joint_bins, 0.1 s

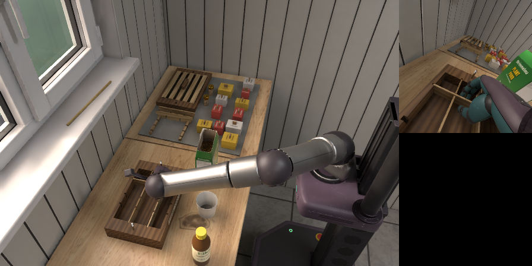R joints -52 68 -47 61 -1 67 123, 656 180 41, 29 -8 -95, 0 -100 8, 17, tips 15 30 124, 24 63 126, 7 63 125, -10 42 60, -22 39 54. Torso joints 681. Base. Camera 284 886 1052, 20 -70 -69, -96 -27 -1

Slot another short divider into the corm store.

128 128 128 128 128 128 128 43 128 128 128 128 128 128 128 127 129 128 128 128 128 128 128 128 128 128 128
